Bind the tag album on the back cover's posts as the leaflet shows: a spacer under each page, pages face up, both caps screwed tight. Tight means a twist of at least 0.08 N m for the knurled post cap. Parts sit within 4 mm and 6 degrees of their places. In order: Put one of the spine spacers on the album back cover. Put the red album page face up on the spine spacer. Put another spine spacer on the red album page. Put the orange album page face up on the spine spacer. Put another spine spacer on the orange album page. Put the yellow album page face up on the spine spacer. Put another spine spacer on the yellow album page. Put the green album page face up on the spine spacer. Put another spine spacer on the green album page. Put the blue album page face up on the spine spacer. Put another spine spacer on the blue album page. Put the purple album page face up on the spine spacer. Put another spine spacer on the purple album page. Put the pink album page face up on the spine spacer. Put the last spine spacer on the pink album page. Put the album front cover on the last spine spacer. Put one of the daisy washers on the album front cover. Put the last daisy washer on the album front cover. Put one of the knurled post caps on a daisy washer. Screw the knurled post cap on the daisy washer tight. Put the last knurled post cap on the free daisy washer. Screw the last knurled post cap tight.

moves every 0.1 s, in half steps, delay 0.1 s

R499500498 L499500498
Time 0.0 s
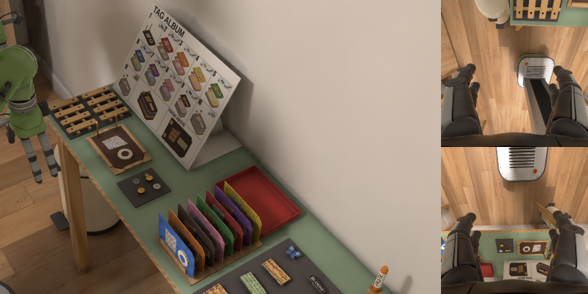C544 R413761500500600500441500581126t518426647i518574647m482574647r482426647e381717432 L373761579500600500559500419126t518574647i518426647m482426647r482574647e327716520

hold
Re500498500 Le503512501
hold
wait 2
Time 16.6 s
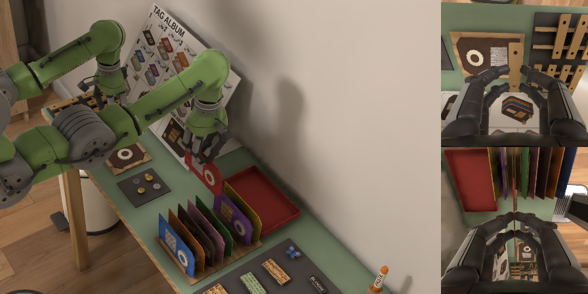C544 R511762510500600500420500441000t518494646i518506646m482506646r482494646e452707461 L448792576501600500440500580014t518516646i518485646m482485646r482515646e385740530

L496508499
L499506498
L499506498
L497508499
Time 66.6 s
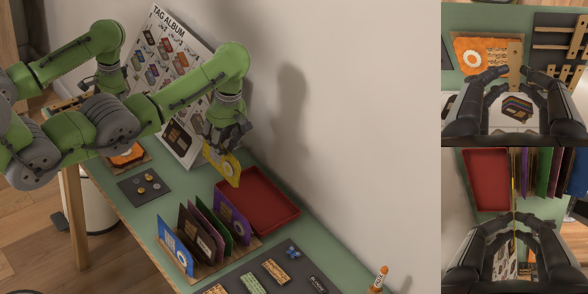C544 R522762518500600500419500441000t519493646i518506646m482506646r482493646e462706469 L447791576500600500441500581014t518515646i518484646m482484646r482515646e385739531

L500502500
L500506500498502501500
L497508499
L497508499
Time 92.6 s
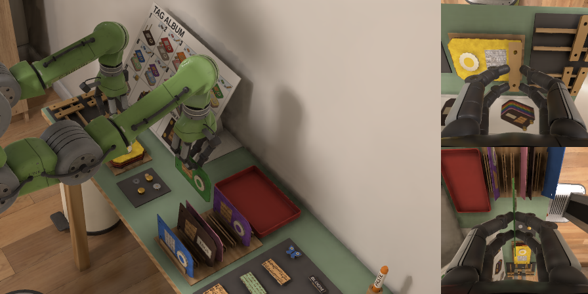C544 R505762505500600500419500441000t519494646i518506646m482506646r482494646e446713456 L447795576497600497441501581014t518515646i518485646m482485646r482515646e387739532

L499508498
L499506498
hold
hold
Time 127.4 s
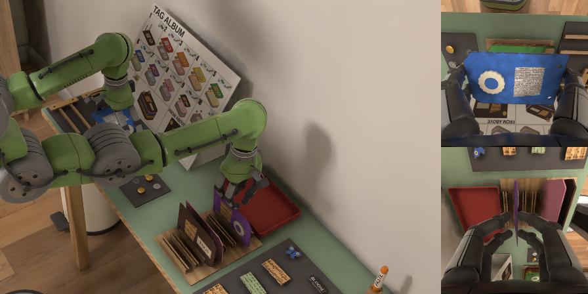C544 R532781493500600500419500441008t519488646i518512646m482512646r482489646e464714457 L455790559501600500441500581126t518582641i518417641m482417641r482583640e386741525

L490528507i500504502m500506503r500493504
L494520502
L498510501
hold
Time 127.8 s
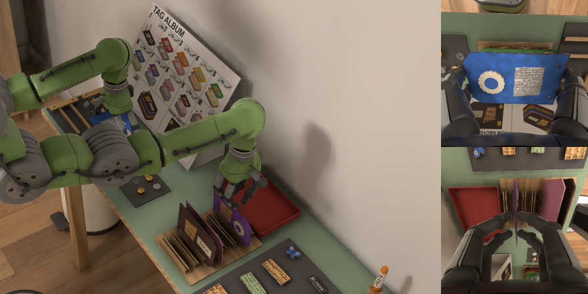C544 R532780493500600500419500441008t519488646i518512646m482512646r482489646e464714457 L454795560500600500441500581126t518582641i518417641m482417641r482583641e385742526

hold
hold
L497500499
L497504499
L498506501498500501500
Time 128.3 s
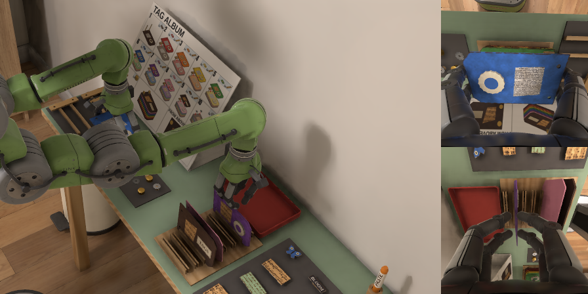C544 R532780493500600500419500441008t519488646i518512646m482512646r482489646e464714457 L454795560500600500441500581126t518582641i518417641m482417641r482583641e385742525

L498506501
L498508501
L497510499
L497508499
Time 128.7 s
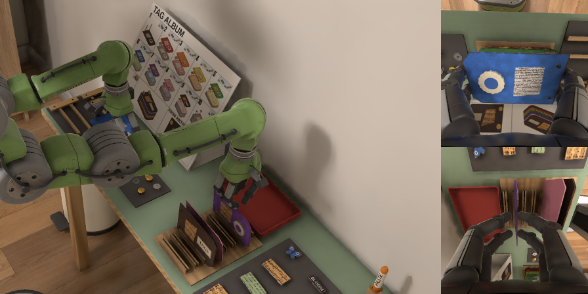C544 R532780493500600500419500441008t519488646i518512646m482512646r482489646e464714457 L454797560499600499441501581126t518582641i518417641m482417641r482583641e385742526

L497506499
L497508499
L497508499
L500506500
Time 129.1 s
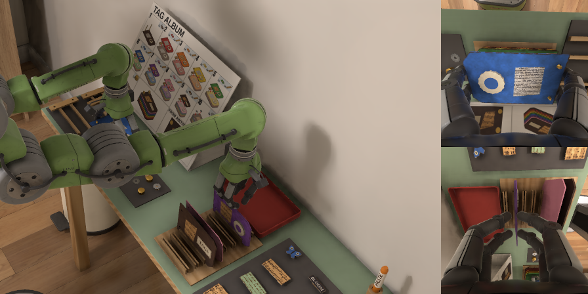C544 R532780493500600500419500441008t519488646i518512646m482512646r482489646e464714457 L454799560500600499441501581126t518582641i518417641m482417641r482583641e385742526

hold
L497498499
hold
hold
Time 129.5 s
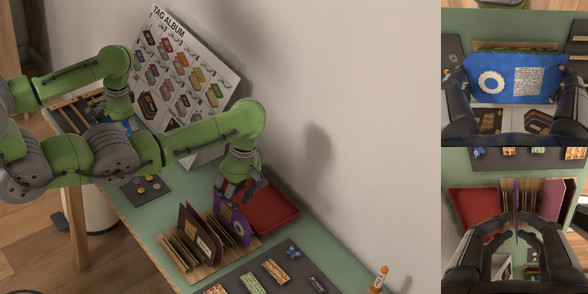C544 R532780493500600500419500441008t519488646i518512646m482512646r482489646e464714457 L454799560500600499441501581126t518582641i518417641m482417641r482583641e385742526

hold
L498508501
L498516501
L500518500m500507504r500494503
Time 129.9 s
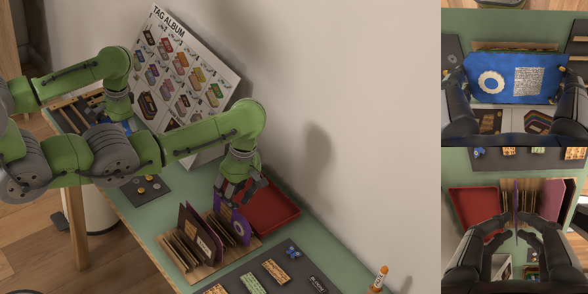C544 R532780493500600500419500441008t519488646i518512646m482512646r482489646e464714457 L454802560499600499441501581126t518582641i518417641m482417641r482583641e385742526

L497516499t500498501i500504502m500506503r500495502
L497510499t500499500i500501501m500502501r500498501
Lt500501500i500499500m500500499r500501500
Lt500501499i500499499m500499499r500501499
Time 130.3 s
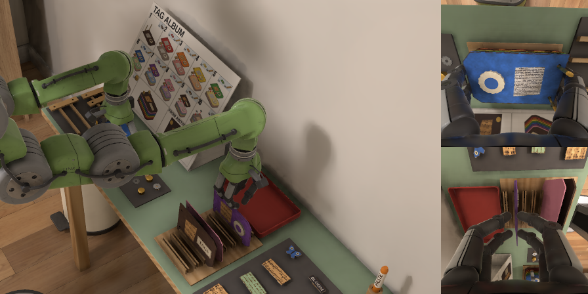C544 R532780493500600500419500441008t519488646i518512646m482512646r482489646e464714457 L454804560499600499441501581126t518583641i518415640m482416640r482585640e385743526

Lt500502498i500498498m500498498r500502498
Lt500503498i500498498m500497498r500502498
Li500497498m500497498
Lt500503498m500498499r500502499
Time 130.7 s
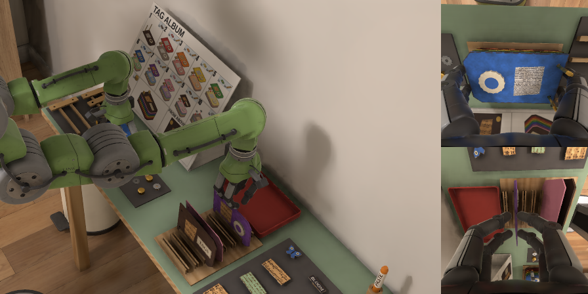C544 R532780493500600500419500441008t519488646i518512646m482512646r482489646e464714457 L454804560500600499441501581126t518588638i518413638m482413638r482587638e385743526

Lr500502499
Lt500502499i500499499m500499500
hold
Lm500499500
Li500499500
L497496499
L497486499
L499474498
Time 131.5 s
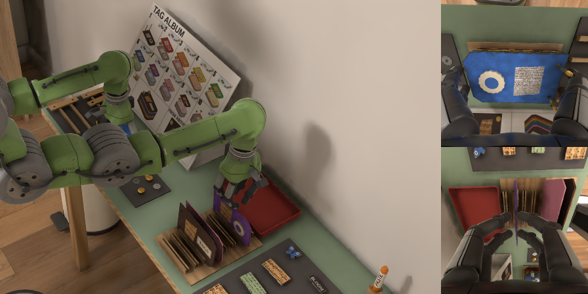C544 R532780493500600500419500441008t519488646i518512646m482512646r482489646e464714457 L454803560500600499441501581126t518589638i518411637m482411638r482588638e385743526

L498454501
L495440506t500496503i500504503m500504503r500497502
L489446531t500490506i500510506m500509506r500492505
L484462555t500486508i500514508m500513508r500488507
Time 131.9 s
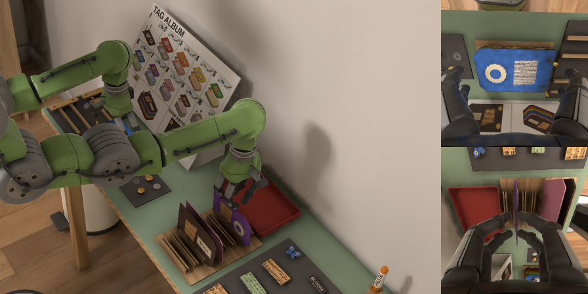C544 R532780493500600500419500441008t519488646i518512646m482512646r482489646e464714457 L453792563500600499441501581126t518585640i518414640m482415640r482585639e386741527

L480480569t500488506i500513507m500513507r500489507
L478492576t500491504i500511504m500513504r500490505
L476498577i500510502m500512502r500490503
L475498575t500496500i500511500m500511500r500489501
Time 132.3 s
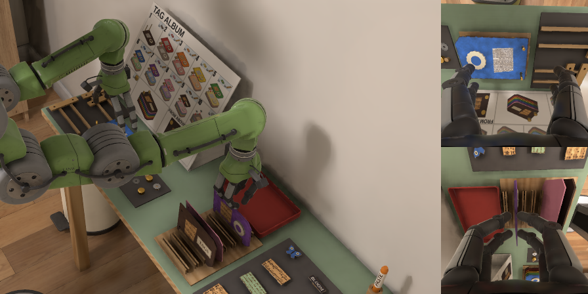C544 R532780493500600500419500441008t519488646i518512646m482512646r482489646e464714457 L448789579500600498441501581126t518572647i518430647m482431647r482572646e388739534

L475498575504498499500t500496500i500512500m500512500r500488500
L477498574t500494500i500512500m500511500r500489500
L477498574t500490500i500512500m500512500r500489500
L479498572t500490500i500512500m500512500r500488500
